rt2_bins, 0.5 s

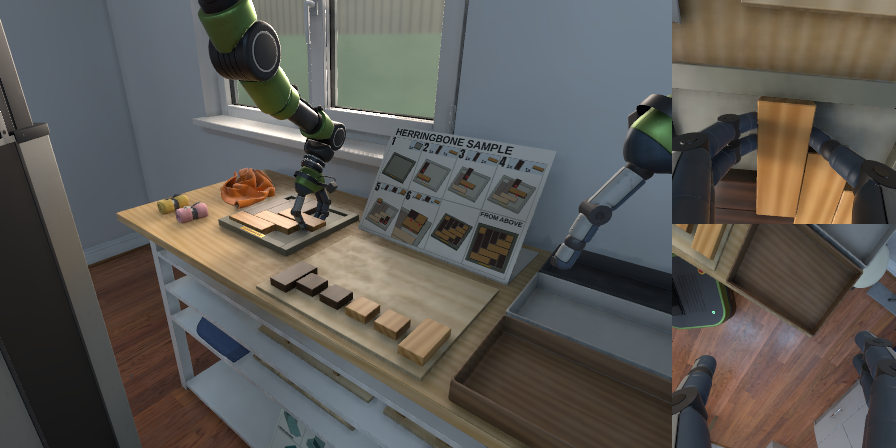R 659 -69 1074, 0 0 -100, 100 0 0, 126, tips 0 -75 146, 12 74 147, -12 74 147. L 251 574 815, 0 3 -100, -62 -79 -2, 41, tips 0 30 145, 12 -29 146, -12 -29 146. Base. Camera 384 -430 1269, -6 91 -42, 100 6 -1

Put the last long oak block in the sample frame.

0 128 128 128 128 128 128 0 128 128 128 128 128 128 128 128 128 128 127 127 128 128 128 201 128 129 129 128 128 128 128 128 128 128 128 128
